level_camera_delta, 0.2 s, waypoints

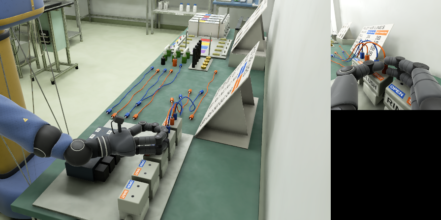R 9 513 767, 91 0 41, 41 -6 -91, 1, tips 0 -15 160, 15 5 161, -15 12 162. Camera 622, 1 49 87, 100 -2 0

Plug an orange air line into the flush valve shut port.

R500500500502500500523t500490499i500519499m500512498
